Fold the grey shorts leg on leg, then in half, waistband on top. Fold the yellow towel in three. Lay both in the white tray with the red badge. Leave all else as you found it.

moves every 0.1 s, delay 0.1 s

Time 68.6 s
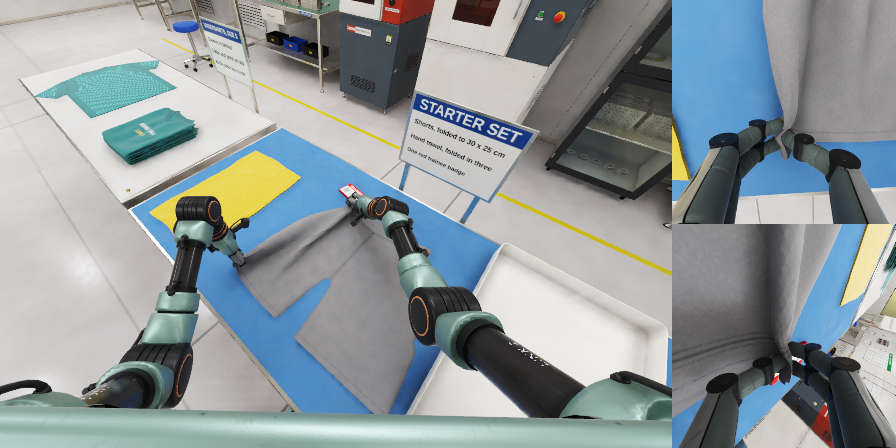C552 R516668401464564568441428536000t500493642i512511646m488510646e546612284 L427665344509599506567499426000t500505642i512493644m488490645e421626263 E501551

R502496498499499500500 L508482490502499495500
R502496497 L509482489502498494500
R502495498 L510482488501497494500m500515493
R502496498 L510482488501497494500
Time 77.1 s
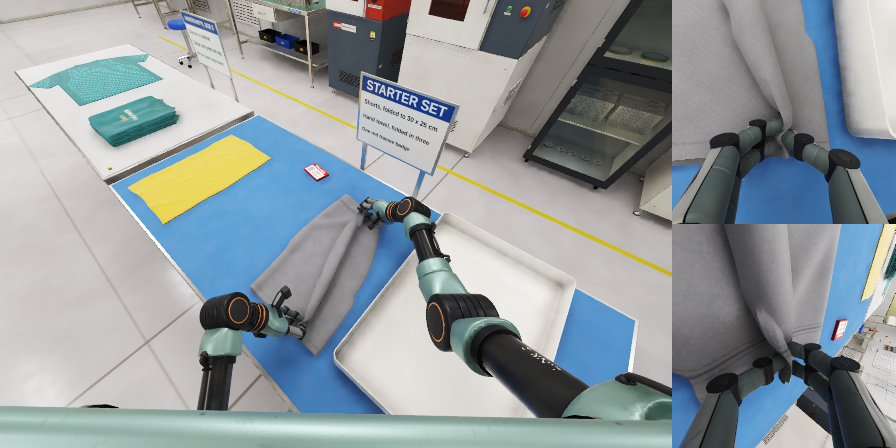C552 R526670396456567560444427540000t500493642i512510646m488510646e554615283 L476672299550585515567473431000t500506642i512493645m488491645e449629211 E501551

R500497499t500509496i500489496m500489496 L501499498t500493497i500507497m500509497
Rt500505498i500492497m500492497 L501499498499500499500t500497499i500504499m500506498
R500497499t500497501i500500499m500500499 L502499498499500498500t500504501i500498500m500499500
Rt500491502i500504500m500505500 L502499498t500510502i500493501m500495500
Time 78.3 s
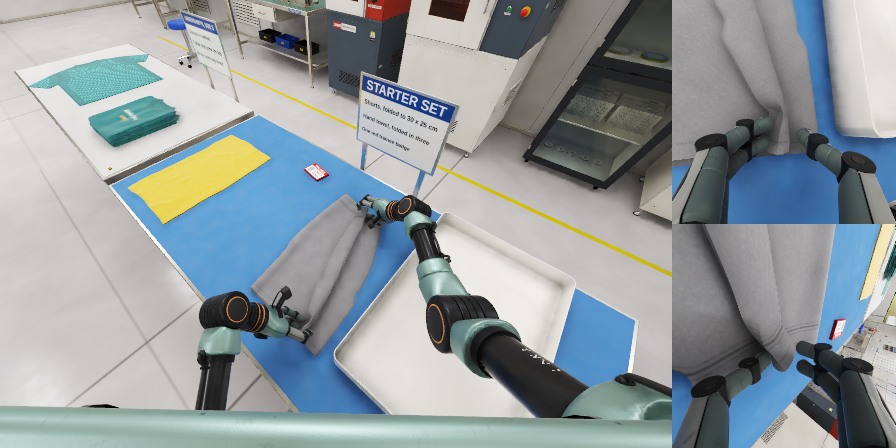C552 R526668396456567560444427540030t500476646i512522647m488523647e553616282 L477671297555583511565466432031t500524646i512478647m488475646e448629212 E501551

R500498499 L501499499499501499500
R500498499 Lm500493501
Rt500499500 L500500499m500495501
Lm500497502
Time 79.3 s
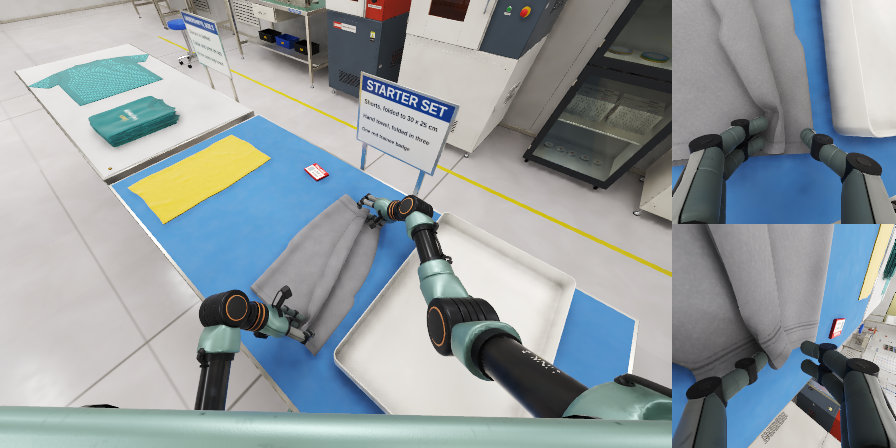C552 R527668395456567560444428540036t500473646i512526647m488526647e554617281 L478671297555583510564465432037t500527646i512474647m488472647e447630212 E501551

R501494497500500498500 Lm500499501
R500494498500501497500 Lm500499501
R497491500500501496500 Lm500500501
R495488501500502495500
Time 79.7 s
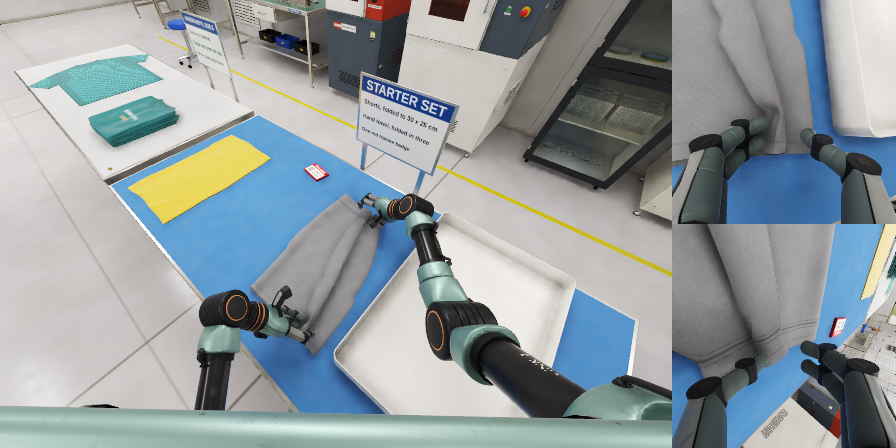C552 R527666394459569560442430541036t500473646i512526647m488526647e553617280 L478671297555583510564465432037t500527646i512474647m488473647e447630212 E501551

R493489503500503494500
R492493504500503493500 Lm500499500
R490496506500502492500
R486497508500502492500
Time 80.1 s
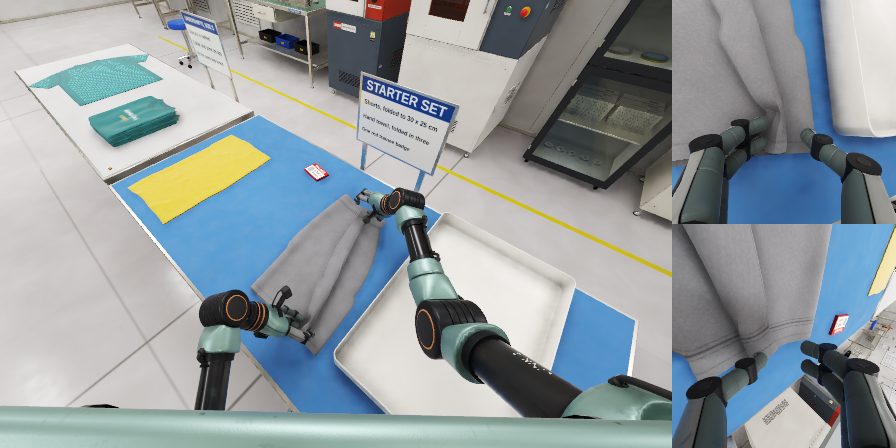C552 R524662397469573561436436543036t500473646i512526647m488526647e547616281 L478671297555583510564465432036t500527646i512474647m488474647e447630212 E501551

R485498509500503493500
R485499509500503494500 Lm500498500
R486501508500502494500
R487502507500501495500
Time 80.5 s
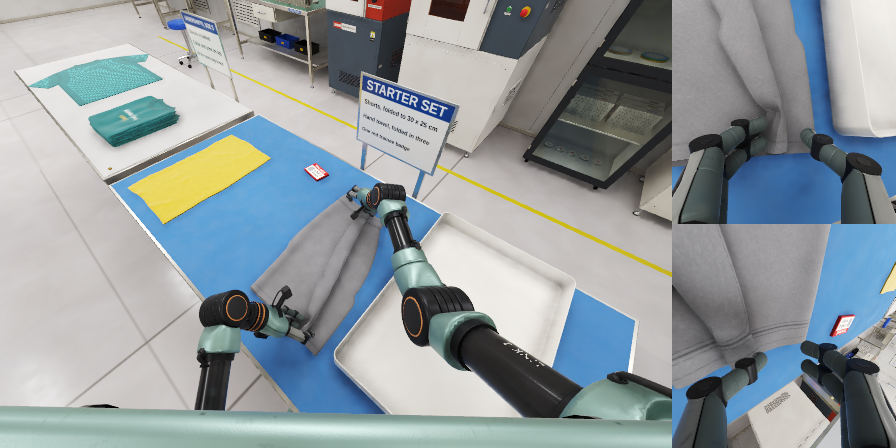C552 R518663401479575562432443546036t500473646i512526647m488526647e541610286 L478671297555583510564465432036t500527646i512474647m488474647e447630212 E501551

R489505506499501496500
R491506505499501497500
R494506503500501498500
R497506500
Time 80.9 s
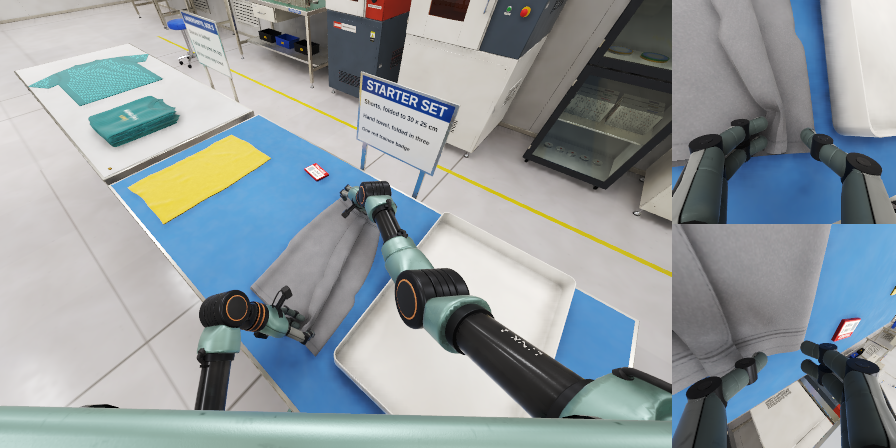C552 R514666403483577562430447547036t500473646i512526647m488526647e539604291 L478671297555583510564465432036t500527646i512474647m488474646e447630212 E501551

R499505499
R500506499
R501506499 Lm500498501
R501504499
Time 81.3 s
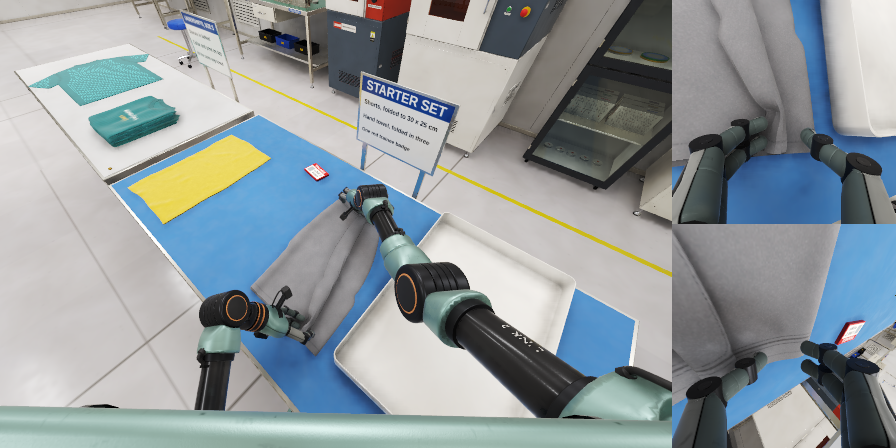C552 R513669404483577562430447547036t500473646i512526647m488526647e539603292 L478671297555583510564465432036t500527646i512474647m488474646e447630212 E501551

R500504499
R500503499
hold
hold
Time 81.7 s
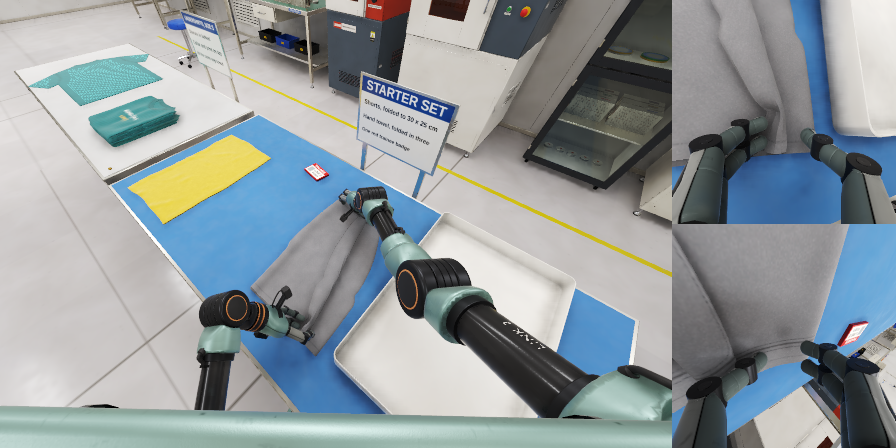C552 R513670404483577562430447547036t500473646i512526647m488526647e539602293 L478671297555583510564465432036t500527646i512474647m488474647e447630212 E501551

hold
R502500496 L500500500t500497500i500502500m500501500
R504500494 L499500501500500499500t500494498i500505499m500505499
R505500494 L499500501t500497499i500502499m500502499
R505499495 L499499501t500494499i500505499m500505499
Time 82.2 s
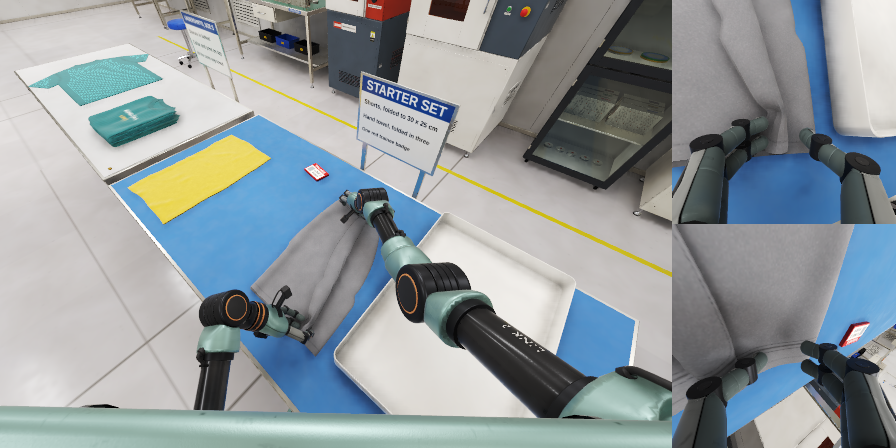C552 R514671402483577562430447547036t500473646i512526647m488526647e539605290 L477671298556582510564465432030t500523645i512477646m488477646e446630213 E501551

R505500495 L499499501500500499500t500500501i500501500m500500501
R505500494t500499500 Lt500495499i500504500m500504500
R505499494500500499500 L500499499499500499500t500502501i500499501m500499501
R506499495499500499500 L501499499m500498501
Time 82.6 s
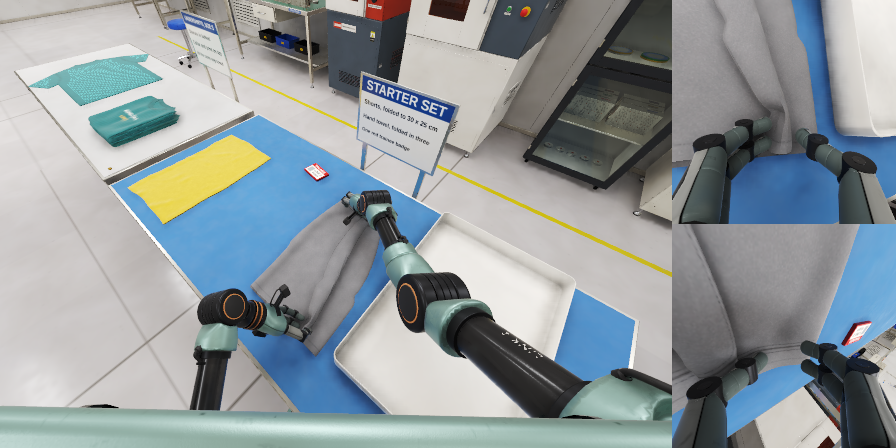C552 R516671401483577562430447547035t500474645i512526647m488526647e540607288 L477671298557582509564464432025t500521645i512479646m488479646e445630213 E501551

R505499495 L502499499500500499500
R505499495t500498500 L502499498500500499500
R506499495499500500500 L502499497499501498500m500498500
R506499495
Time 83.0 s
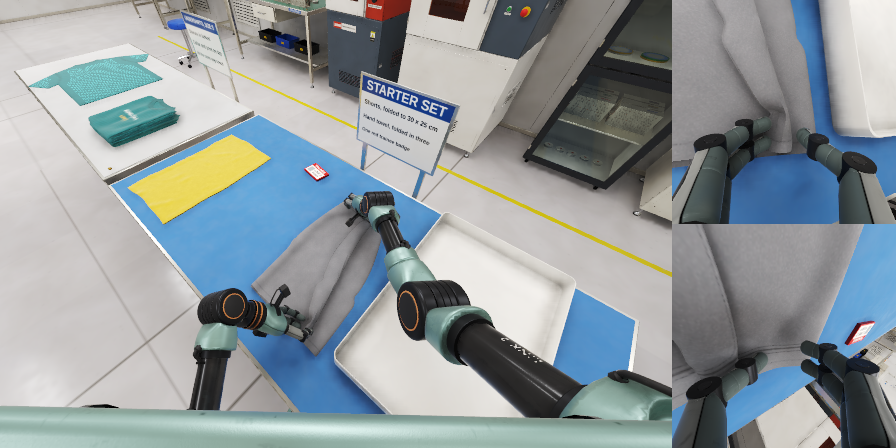C552 R518671399484578561429448548036t500473645i512526647m488526647e540610286 L477671298558581508563462432027t500522645i512478647m488478647e444630213 E501551

R506499495499500500500 L502500498499501499500
R505500495 L504499497498500498500
R505499495499500499500 L504499496498500498500m500499501
R505499494498500499500 L504499496499501498500
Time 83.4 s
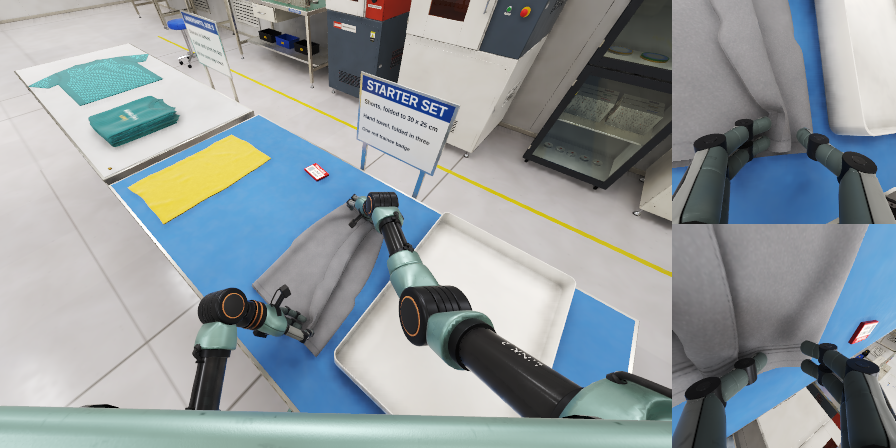C552 R521671397484579560429449549036t500473645i512526647m488526647e541612284 L479671297560580506561459433028t500523645i512478647m488477646e443630214 E501551

R505499495498500500500 L504499495499501498500
R506499495498500500500 L505499495498500498500
R506499495 L505499495498500498500m500501500
R505499495498500500500 L506500495498501498500
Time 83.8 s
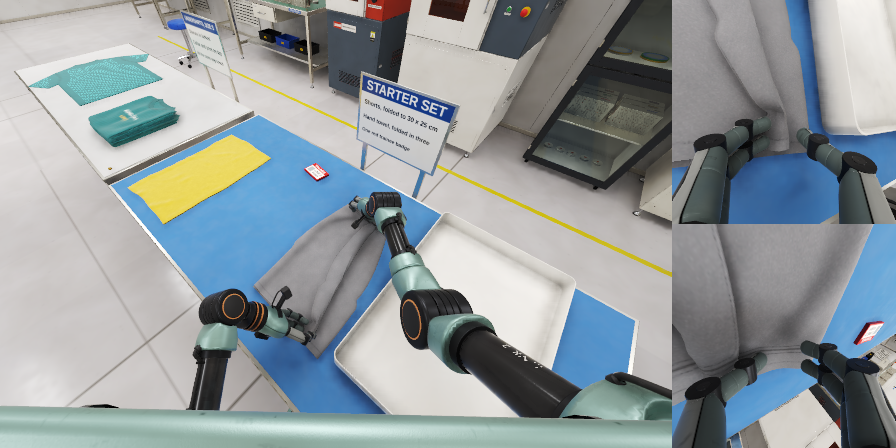C552 R523671395485580557429451550036t500473645i512526647m488526647e542613283 L480671296562578504560456433028t500523645i512478647m488477647e444630214 E501551

R505499495 L506500494498501497500
R505499496498500499500t500499501 L506499494498501497500
Lm500501499
hold
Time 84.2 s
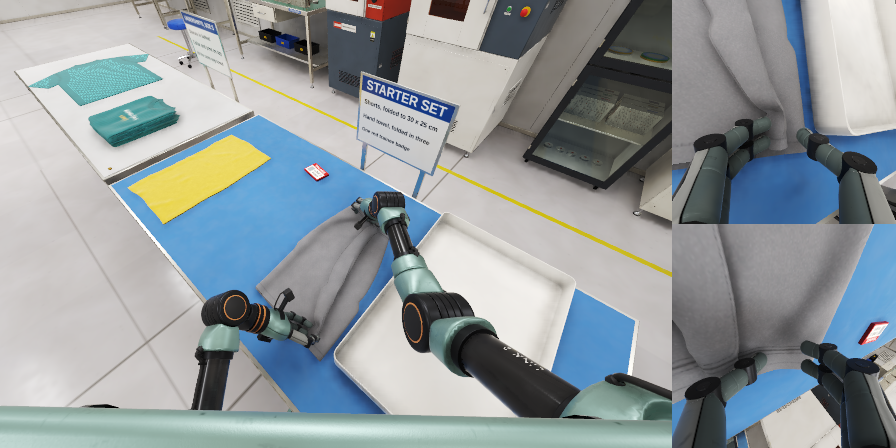C552 R525671394485582555428453551036t500473645i512526647m488526647e543613283 L483671293565576501557452434028t500523645i512478647m488477647e445630213 E501551

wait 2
Rt500498500
hold
R498499501 L499499500501500501500m500500501
R497499502501500501500 L498499501
R496498503 L498499502501499502500
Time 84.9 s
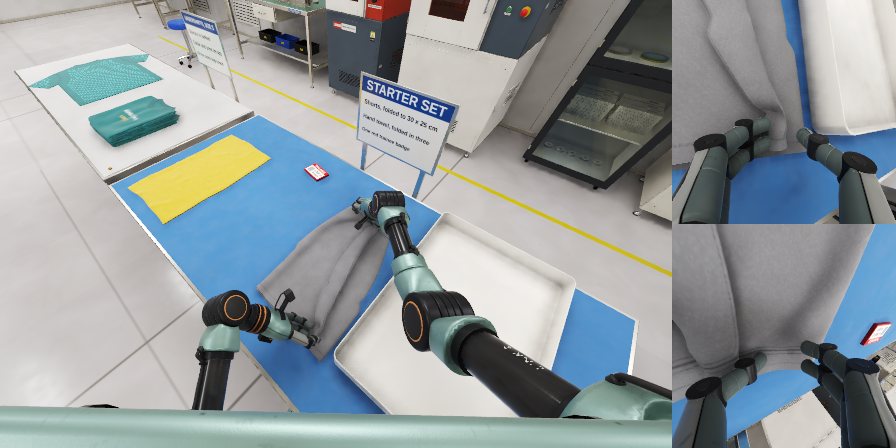C552 R524671394485582555428453552037t500472646i512526647m488526647e542613283 L482671293565576501557452433027t500523645i512478647m488479646e445630213 E501551

R495499503501500501500 L497500502501499502500m500499500
R494499504502500500500 L496500502502499502500
R493499505502500500500t500501500 L496500503502500502500
R493499505502500501500 L496500503502500502500
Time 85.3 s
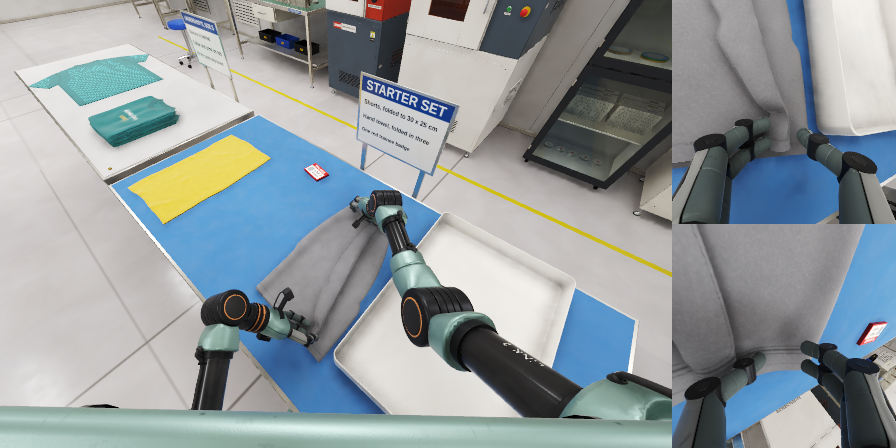C552 R522671396485581556429451551037t500472646i512526647m488526647e542612285 L481671295563578503559455433027t500523645i512478647m488479647e445630213 E501551

R493499505 L495500504502499502500
R493499505502500501500 L495499503502499502500
R493498505 L496499503502499503500
R493498505502500500500 L496500503502499503500
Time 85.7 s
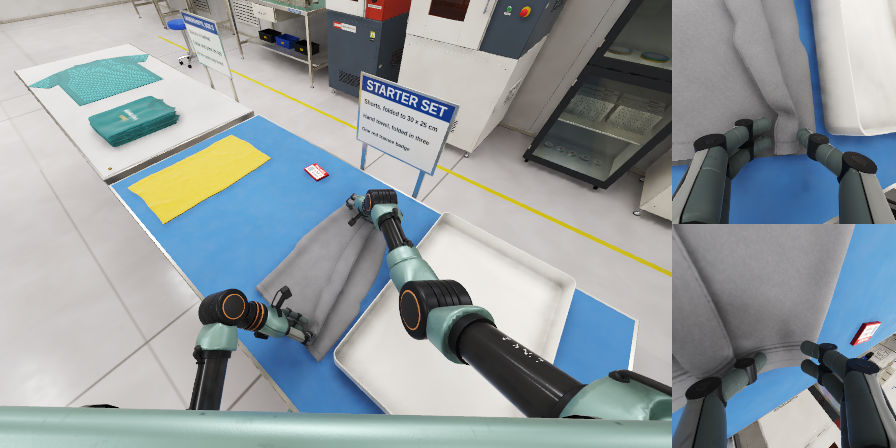C552 R519671398484580558429449550037t500472646i512526647m488526647e541609287 L479671296560579506561458433028t500523645i512478647m488478647e444630213 E501551

R494499505 L496500503502500502500
R494500504502500501500 L496499503502500502500
R494498504 L496499503501499502500
R495498503501501501500t500501500 L497499503501499502500
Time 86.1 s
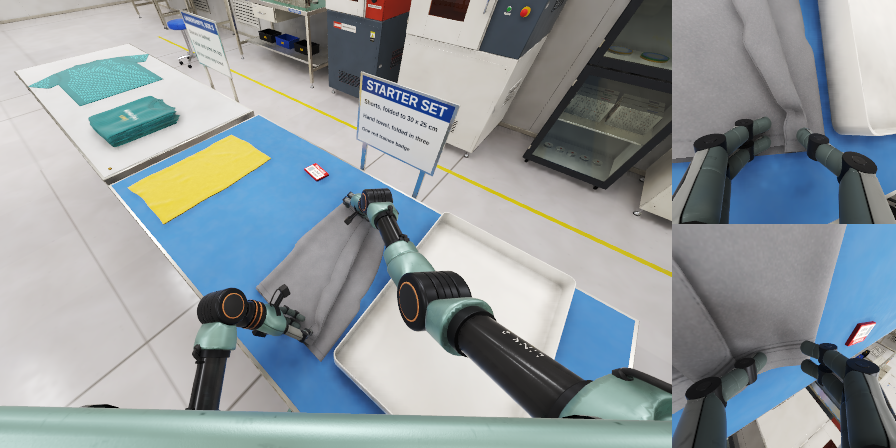C552 R516671401483578560430448548037t500472646i512526647m488526647e540606290 L477671298557582509563463432028t500523645i512478647m488478647e444630214 E501551

R496499503 L497500502
R496499502501500500500 L498500501502500501500
R497499501
L500499500
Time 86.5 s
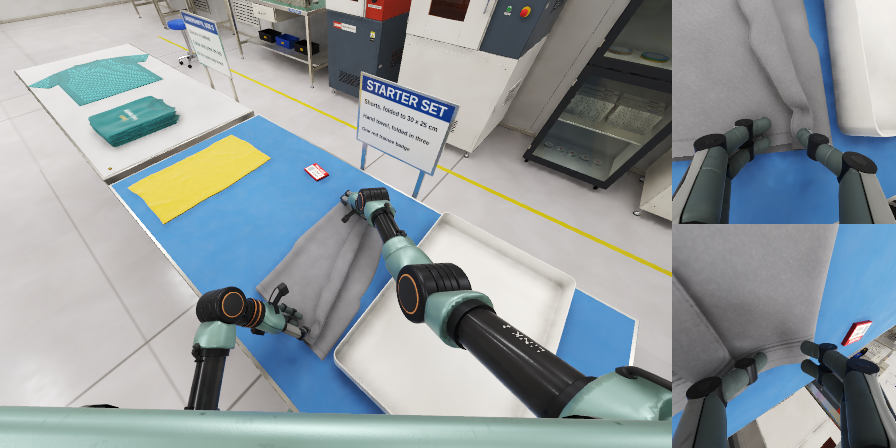C552 R514671403484577561430447548036t500473646i512526647m488526647e539603292 L475671299555583511564466432028t500523645i512478647m488478647e443630214 E501551

hold
hold
hold
R501496499 L500497499500500501500
R501493499 L500494499
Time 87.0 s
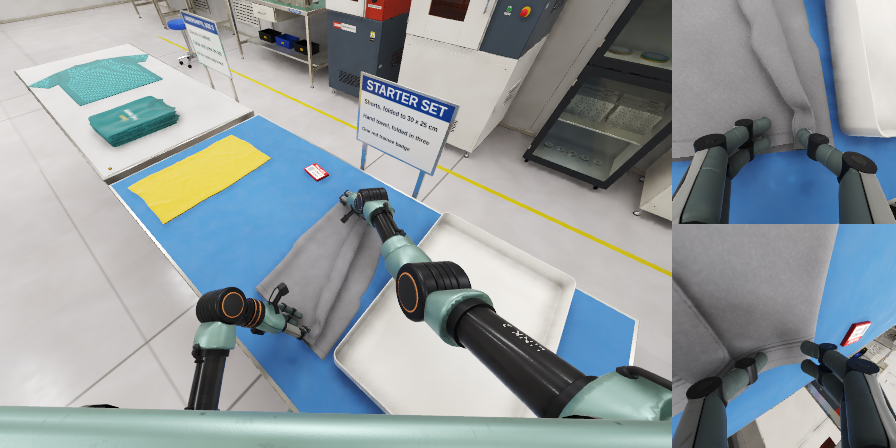C552 R514671403484577561430447548036t500473646i512526647m488526647e539603292 L475671300555583511564466432028t500523645i512478647m488478647e443630214 E501551

R501491498 L500492499501499502500
R502490497 L499491499
R503489496 L498490499500500502500
R503488496 L497491500500500503500t500499500i500501500m500501500
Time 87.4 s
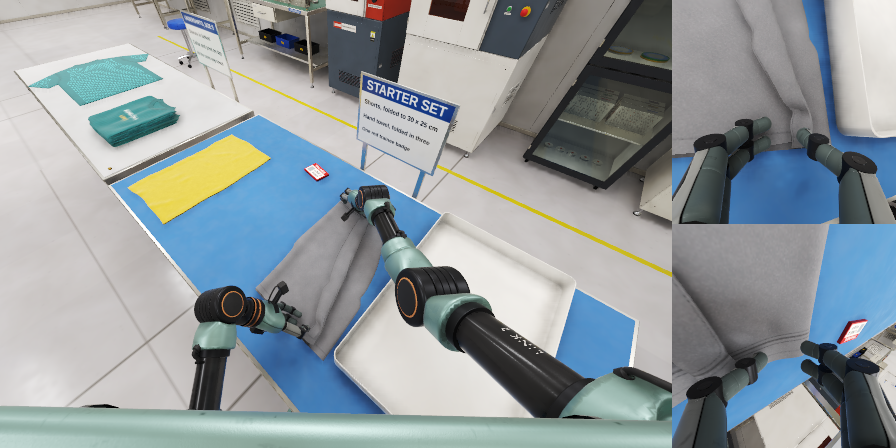C552 R515667402484577561430447548036t500473646i512526647m488526647e539606289 L475668299553584512566468432028t500523645i512478647m488478647e445630214 E501551

R504489495 L497491501499499504500
R506489494500499500500 L496492501499498504500
R509488490499497498500 L492492502498497505500i500501500m500501500
R512487487497495496500t500499500 L488493503496494506500
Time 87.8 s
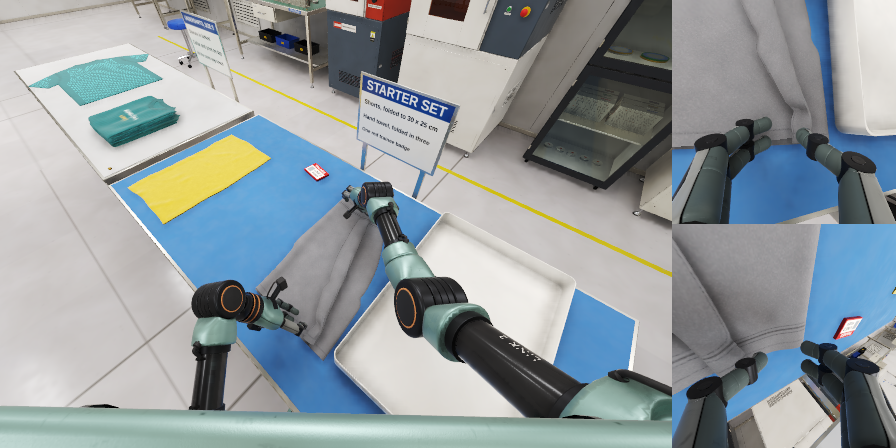C552 R517663400483577561429447547036t500473646i512526647m488526647e539610285 L473665300548587512569471434026t500522645i512479647m488479647e448631216 E501551

R514488483495494494500 L483493504495491507500t500496499i500503499m500503499
R515488481495492492500 L479493506495489508500t500498500i500502500m500502500
R516489479494490491500 L476494507494488509500t500497499i500503499m500503499
R517488479493490491500 L474495507494487509500t500500501i500501500m500501500
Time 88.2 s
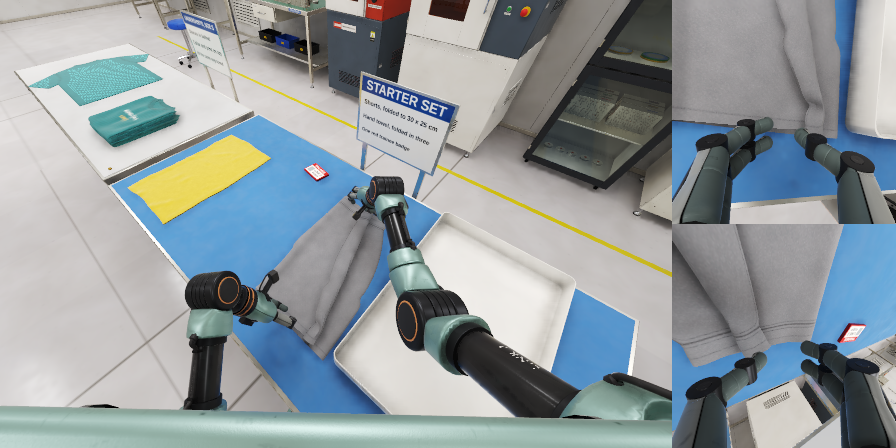C552 R523658393485583554420458542036t500473646i512526647m488526647e540613282 L465662303537592511581475446022t500519645i512481646m488481646e444632222 E501551

R517489479493491492500 L473497506494488509500t500498500i500501500m500501500
R516490479493491492500 L472499506495489508500t500500501
R515491479493490493500 L470499506496490507500t500497499i500502500m500502500
R514490479493490493500 L468499504496490507500t500500501i500499500m500499500
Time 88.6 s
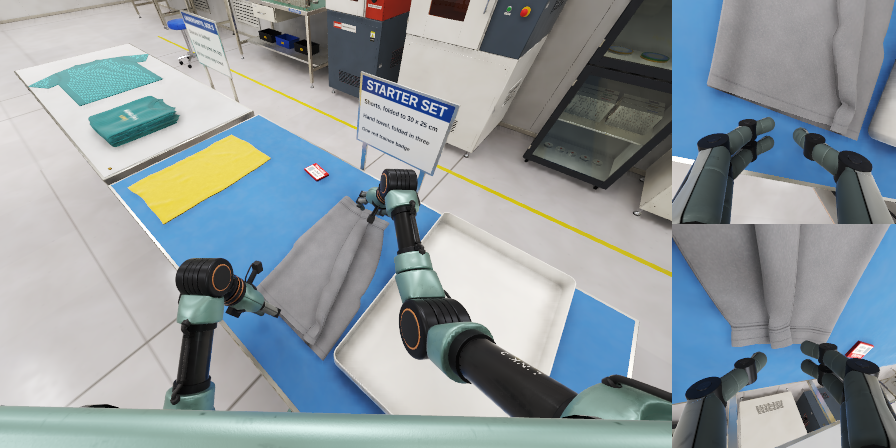C552 R530654383488590543410472533037t500472646i512526647m488526647e542615280 L452661306523597508591481464020t500518645i512482646m488482646e432633227 E501551

R513491479493491493500 L467500503496490507500t500501500i500500501m500501500
R514492478492491493500 L465501503496491507500t500501500m500499500
R513493479492491494500 L466502503497492506500t500496499i500502500m500502500
R513493480493491494500 L466502502497492505500t500499500
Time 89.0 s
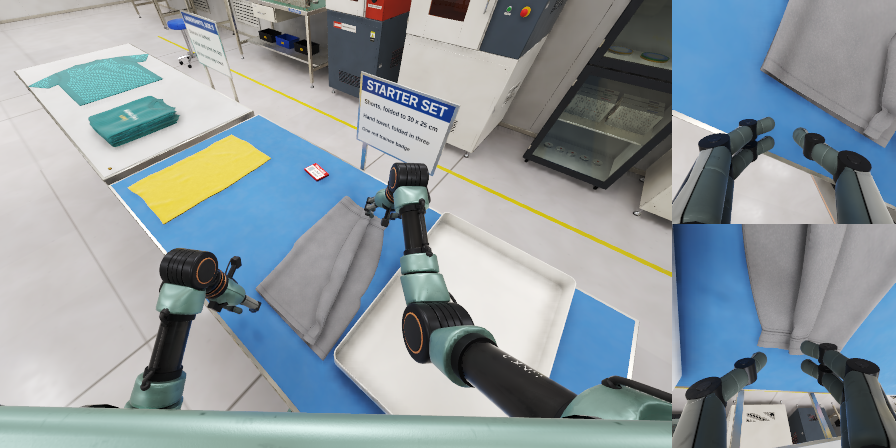C552 R536650374492595531404485522037t500472646i512526647m488526647e543616279 L437662308512599505597489478019t500518645i512482647m488482646e416630231 E501551

R512494481493492495500 L466502501497492505500t500497499i500503499
R511494481493492495500 L467502501498492505500t500501500i500501500
R510495483494492495500 L470503501498493505500t500498500i500502500
R508496485495493496500 L473503500498494504500t500500501i500501501m500501501
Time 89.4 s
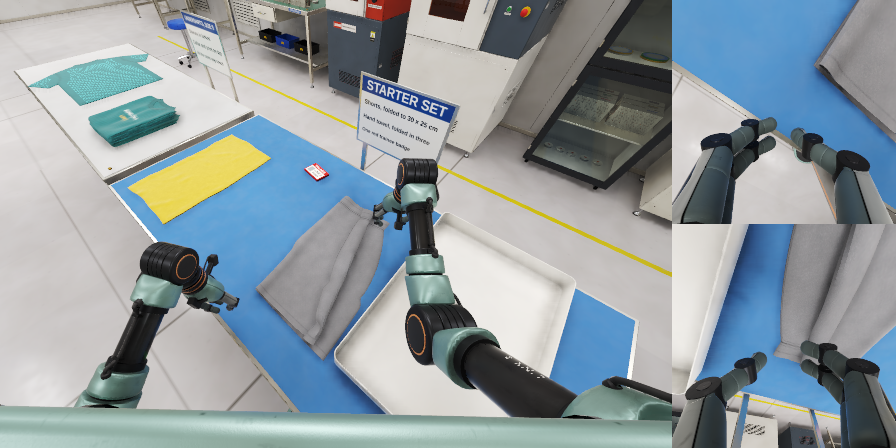C552 R541648366496598521401494511037t500472646i512526647m488526647e544617278 L422663309504600502599496490015t500516645i512484646m488484646e401624233 E501551

R508496486495495497500 L475502500499495503500t500498500i500502500m500502500
R506497489496496497500 L480502500499497503500t500501500i500500501m500501500
R504498493498497498500 L489501500499498502500i500499500
Li500499500
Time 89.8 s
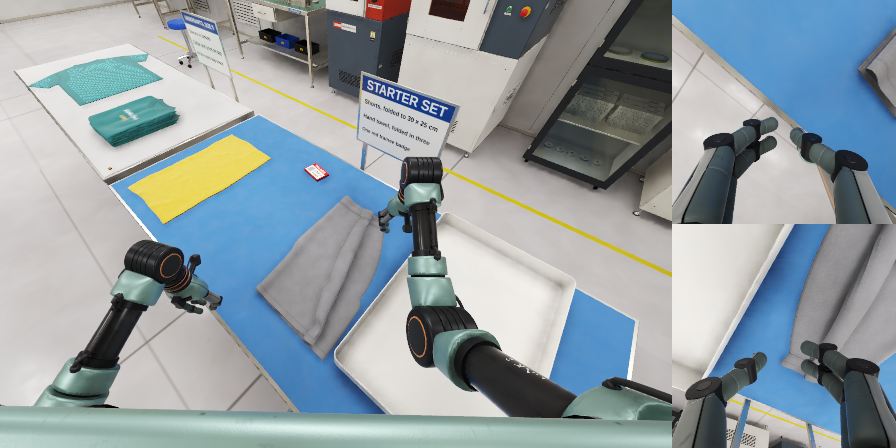C552 R544647361500599515400499503037t500472646i512526647m488526647e544618277 L412665309500600499600500497013t500515645i512485647m488485646e394619233 E501551

hold
hold
hold
B500500499
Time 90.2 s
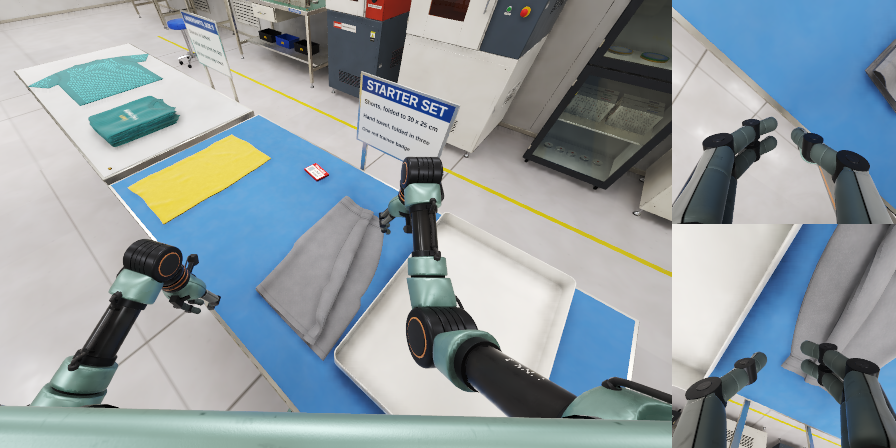C552 R544647360500599515400500503037t500472646i512526647m488526647e544618277 L412665310499600499600500497015t500516645i512485647m488485646e394619233 E501551

B500501494
B500503483
B501504470
B501506458
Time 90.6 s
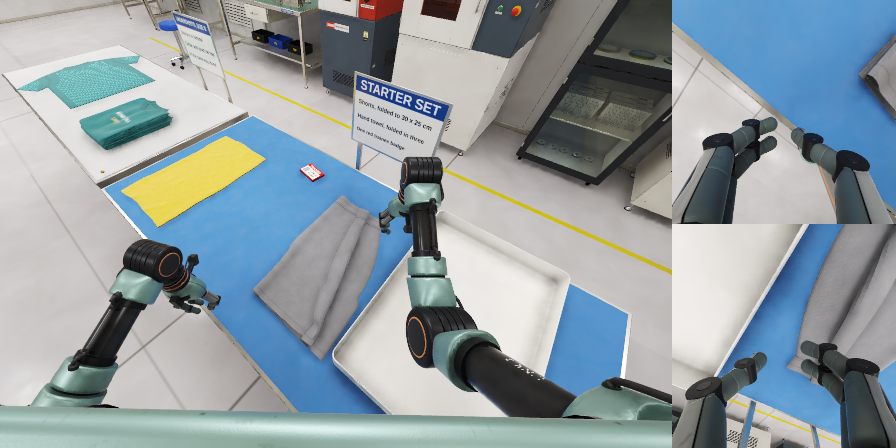C552 R544647361500599515400500503037t500472646i512526647m488526647e545618278 L412665310500600499600500497015t500516645i512485647m488485646e394619234 E501551

B501508449
B501509440
B501510431
B502511426
